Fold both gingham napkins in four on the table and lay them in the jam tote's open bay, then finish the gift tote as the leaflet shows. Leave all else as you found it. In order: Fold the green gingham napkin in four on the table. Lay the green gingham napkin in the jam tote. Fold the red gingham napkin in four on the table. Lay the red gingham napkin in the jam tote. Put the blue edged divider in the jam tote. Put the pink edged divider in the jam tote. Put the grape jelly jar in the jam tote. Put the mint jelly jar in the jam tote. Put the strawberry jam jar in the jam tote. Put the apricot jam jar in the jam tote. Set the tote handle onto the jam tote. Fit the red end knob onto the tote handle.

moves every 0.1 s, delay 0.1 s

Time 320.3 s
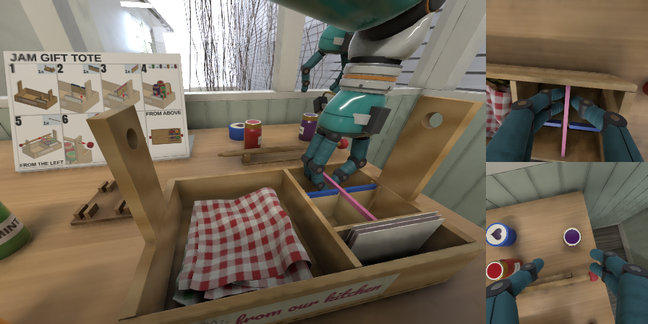C530 R558512378499593538600501502069t500456645i512542647m488543647e596464291 L539543308493600498598508519011t500515645i512487647m488487646e479475273 E490530

hold
hold
hold
L500498500
L500494500
L500486499
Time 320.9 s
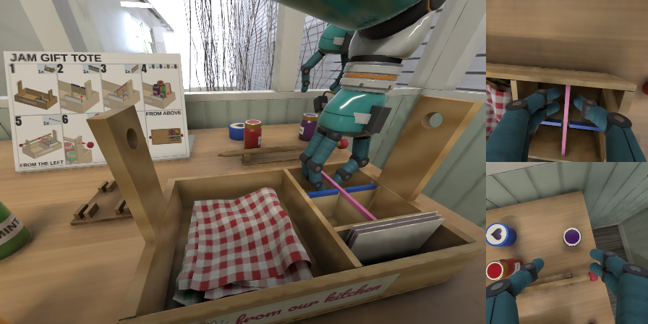C530 R558511378499593538600501502069t500456645i512542647m488543647e596464291 L539542308493600498598508519019t500519645i512482647m488482646e479475273 E490530

L500479499t500502500i500498500m500498500
L498477501
L496478503t500504500i500496500m500496500
L494479504
L491480505t500503500i500497500m500497500
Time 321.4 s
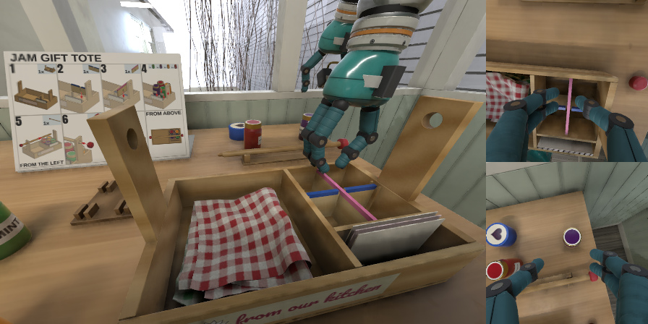C530 R558511378499593538600501502069t500456645i512542647m488543647e596464291 L538531309493600498598507519025t500522646i512480647m488479646e477469274 E490530

L492484504
L494490502
L497495501
hold
L500500500
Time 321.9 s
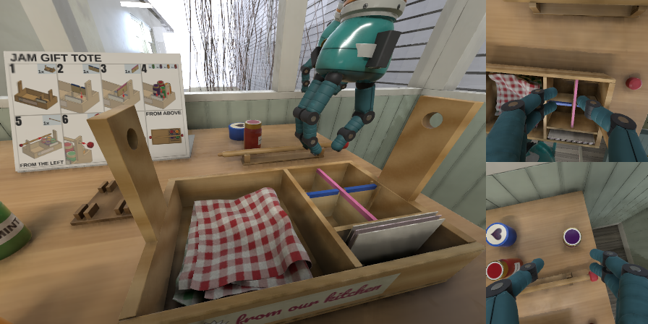C530 R558512378499593538600501502069t500456645i512542647m488543647e596464291 L535525310493600498598507519029t500524646i512477647m488477646e473465275 E490530

hold
L498500501t500501500i500499500m500499500
R500501501 L493498503500498499500
R500502502 L486495506500496499500t500503500i500497500m500497500
R500503502499500500500 L477492509501495499500
R501503503t500499500i500501500m500501500 L470490511501494499500t500503500i500496500m500497500
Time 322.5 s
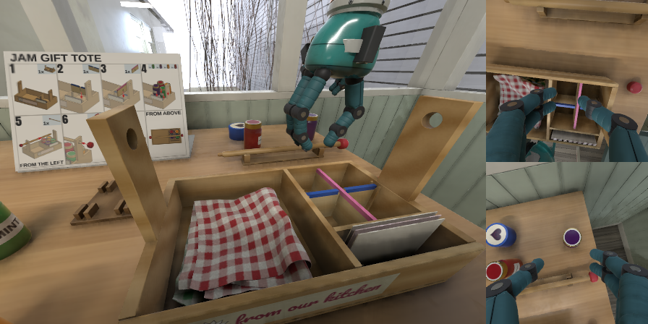C530 R558512378499593537600501502069t500456645i512542647m488543647e596464291 L530524312494600498597507523033t500526646i512476647m488475647e470464277 E490530

R501502504499500500500 L464489513501492498500t500503500m500497500
R500503504 L459488514500491498500t500503500i500496500m500497500
R500504504499500499500 L457490512500490498500t500504500m500496500
R501505504i500501500 L458492509501490498500i500497500
R501504504499501500500 L458494505501491498500t500504500i500496499m500496500
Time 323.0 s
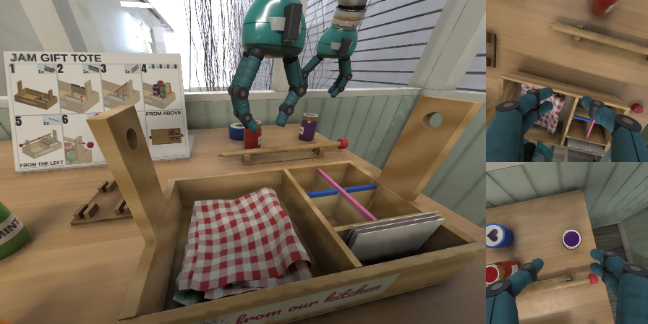C530 R559514380499594535600500502070t500456645i512543647m488543647e593465292 L510518319498600499592502538043t500531646i512471647m488471647e450461280 E490530

R501504504499501500500t500499500m500501500 L457495500501490498500
R501504504499500500500 L457498495500488499500t500504500i500496500m500496500
R501504504i500501500 L457500493499486500500t500504500i500496500m500496500
R501504504m500501500 L457501491499485500500m500496500
R501504504t500499500i500501500 L456500491500485500500t500503500i500496500m500496500
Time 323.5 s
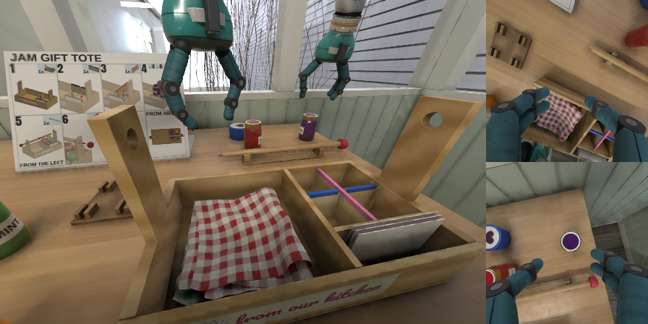C530 R560516382499594534600500501072t500455645i512544647m488544647e590466294 L486516318500600500581500558053t500536646i512465647m488465647e426461278 E490530

R500504504m500501500 L455501493500484500500t500503500
R500504504 L456501494499484500500t500504500i500496500m500496500
R501504504 L457500493499485500500
R501504504t500499500i500501500m500501500 L457499492500485500500t500503500i500497500m500497500
R501504504 L459500491500484500500
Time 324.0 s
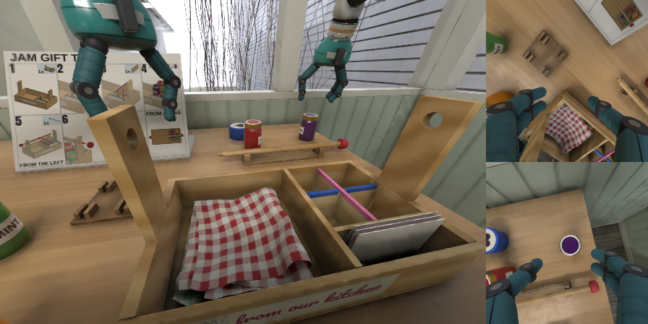C530 R560518385499594534600500501073t500454646i512544647m488544647e587467295 L462516314501600501561499579062t500540646i512461647m488461647e405460269 E490530

R501504504 L460500489499484499500t500502500i500497500m500498500
R502503505 L462501486499484499500t500502500i500498500m500498500
R502503505 L463502484499484498500t500502500i500498500m500497500
R502503504 L464503481499484498500t500502500m500498500
R502503504 L465503479499484498500t500502500i500498500m500498500
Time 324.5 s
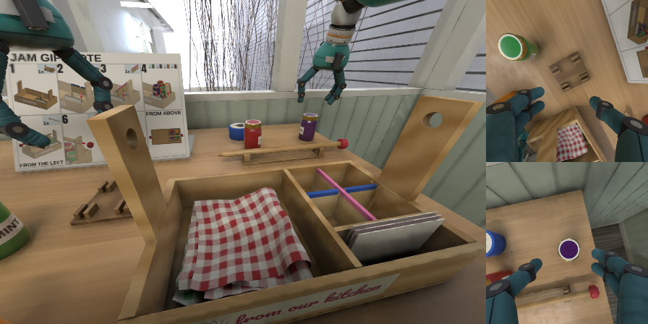C530 R561520387499594534600500501074t500453646i512545647m488545647e584468296 L440517307503600500534499594068t500543646i512458647m488458647e388460256 E490530

R502503504 L467502477500484498500i500498500
R501503504 L468503476499484497500t500502500i500497500m500498500
R501504504 L469505477499483497500t500502500i500498500m500498500
R501505504 L471507479499484498500
R501507503 L476509481499486498500i500499500
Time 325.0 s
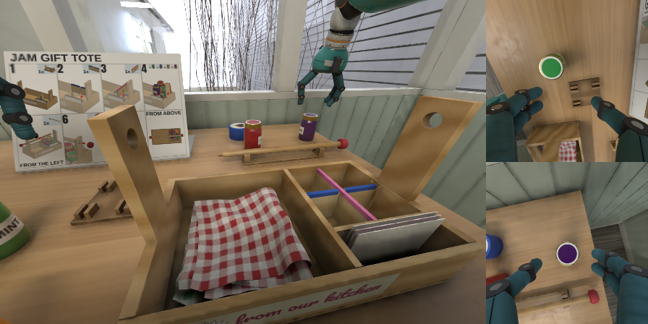C530 R562522389499594534600500501074t500453646i512545647m488545647e581469297 L422519295508600501503499600073t500546646i512455647m488456647e374459237 E490530

R500508502 L481512485499488498500
R500508502 L486515489500491498500
R500508502 L490515492500494499500
L494510496
R500502500
